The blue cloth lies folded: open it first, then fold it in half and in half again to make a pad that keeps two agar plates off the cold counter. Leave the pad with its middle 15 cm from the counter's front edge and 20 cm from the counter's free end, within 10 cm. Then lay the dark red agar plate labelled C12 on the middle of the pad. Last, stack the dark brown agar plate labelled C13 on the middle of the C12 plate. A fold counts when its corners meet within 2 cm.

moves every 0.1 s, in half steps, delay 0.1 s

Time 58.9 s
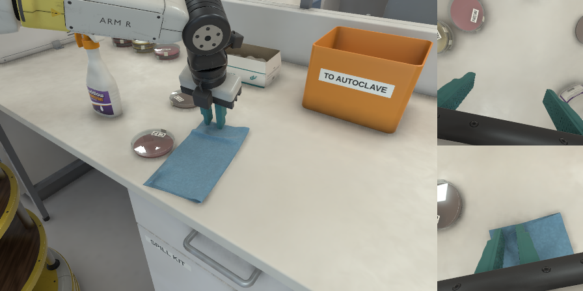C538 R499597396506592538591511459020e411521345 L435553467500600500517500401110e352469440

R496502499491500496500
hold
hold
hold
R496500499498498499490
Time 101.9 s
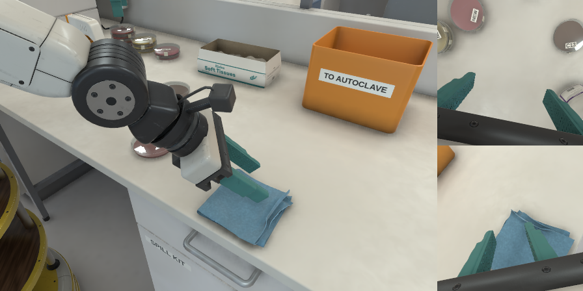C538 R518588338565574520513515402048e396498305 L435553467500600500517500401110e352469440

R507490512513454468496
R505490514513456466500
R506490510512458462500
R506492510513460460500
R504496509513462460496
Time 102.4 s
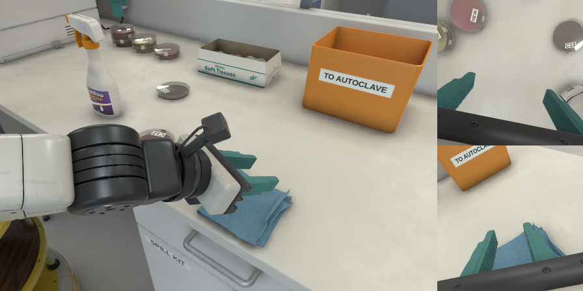C538 R520586343566548558560512421044e394534274 L435553467500600500517500401110e352469440

R502504509513464458500
R502514509513468458500
R500532508509480473500
R500542508505492489500
R499534504
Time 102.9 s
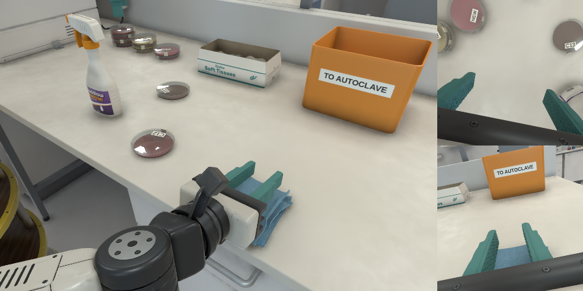C538 R521588345558522579581495442040e395572277 L435553467500600500517500401110e352469440

R497524503
R498510501
R498502501
hold
hold
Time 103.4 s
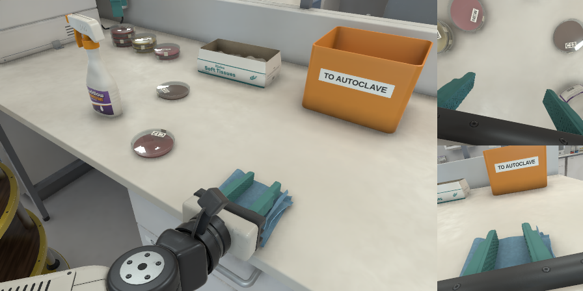C538 R521595345557519580582494443040e395576279 L435553467500600500517500401110e352469440

R500502500499500502506
R502502499501500502512
R505502497
R505502497499502502517
R503502497
R501502498499500502505
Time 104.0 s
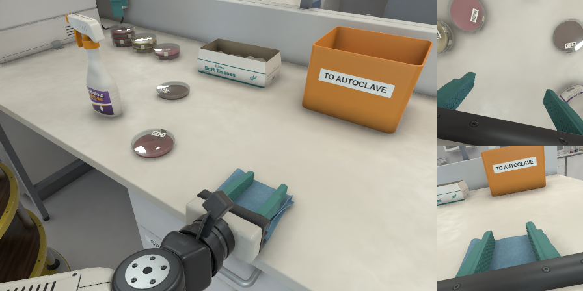C538 R523595345557518580582496443056e396576280 L435553467500600500517500401110e352469440

R503502497499500502500
R502502499499500502505
R501502496499502502500
R501502498
R501502498499500502500
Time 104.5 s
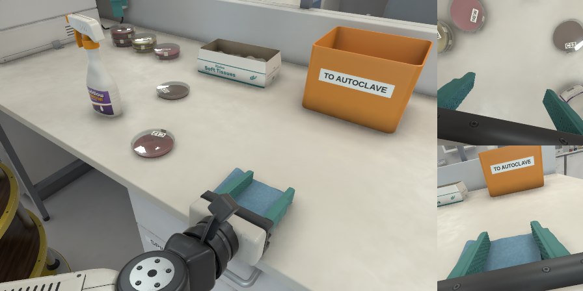C538 R524595344557518580582498443066e397576281 L435553467500600500517500401110e352469440

hold
hold
hold
R497480497495500503500
R493458494490502506497e499462481
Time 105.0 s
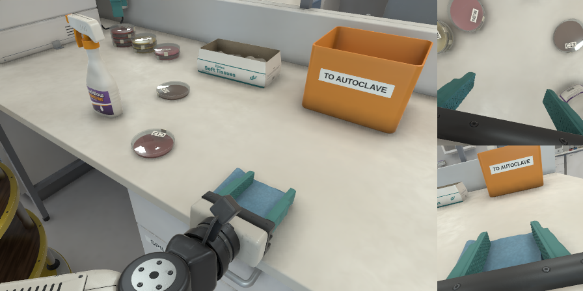C538 R524595344556518581582499443066e398576282 L435553467500600500517500401110e352469440

R490450491486512515500
R487460488481524526496
R485476488480532530500
R484492492482538530500
R485500494484540531500
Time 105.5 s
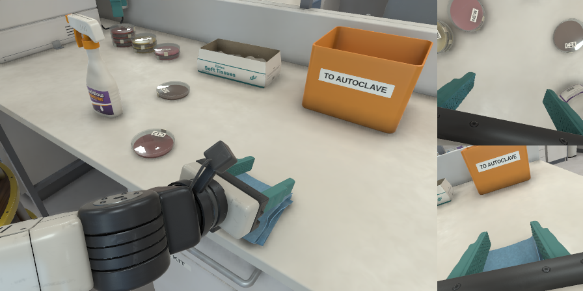C538 R522586341563539567572504431062e394552271 L435553467500600500517500401110e352469440

R486502492486542529496
R485504488487544526500
R485504486486546523500
R485500486486546521500e510372658
R485496486487546519497e507406659
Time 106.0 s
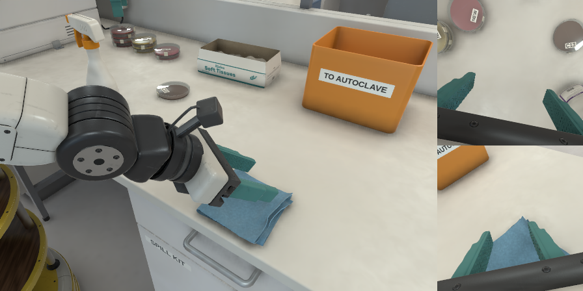C538 R518588339571562534538507408058e395506291 L435553467500600500517500401110e352469440

R485498486488544515500e505436654
R487496488486540513500
R489498493490526508500
R494500498495512505500
hold
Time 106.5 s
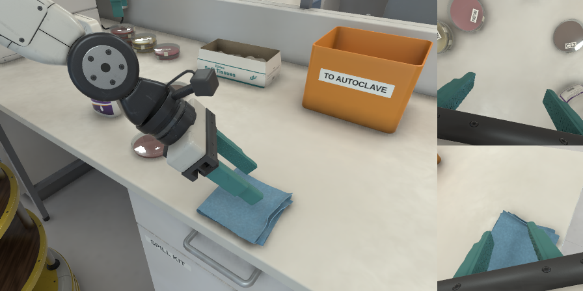C538 R515586336569572502503501400055e394489326 L435553467500600500517500401110e352469440

hold
hold
hold
R498502499
hold
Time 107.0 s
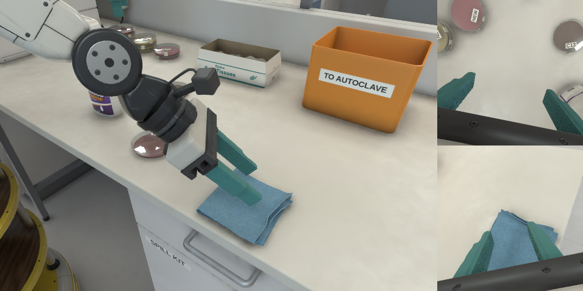C538 R515587336568573501501500400055e395489328 L435553467500600500517500401110e352469440

hold
R498500499
hold
hold
R498516499
